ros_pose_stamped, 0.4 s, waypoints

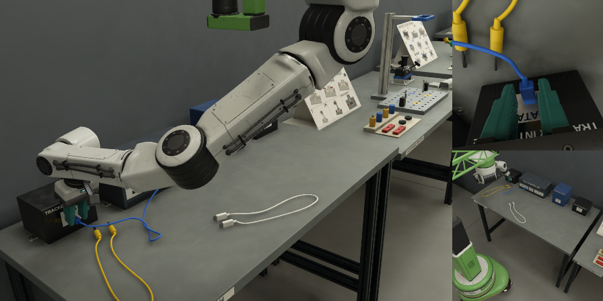R 878 311 58, 34 0 -94, 0 100 0, 27. Base. Camera -76 805 629, 61 -70 -38, -76 -64 -5
pose: {position: {x: 0.8776, y: 0.3107, z: 0.0581}, orientation: {x: 0.002, y: 0.985, z: -0.001, w: 0.174}}
gripper: {position: 0.0269}
base: {forward: 0.0000, left: 0.0000, turn_left: 0.000}

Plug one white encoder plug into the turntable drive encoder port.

pose: {position: {x: 0.8409, y: 0.3085, z: 0.0883}, orientation: {x: -0.005, y: 0.985, z: 0.001, w: 0.175}}
gripper: {position: 0.0549}
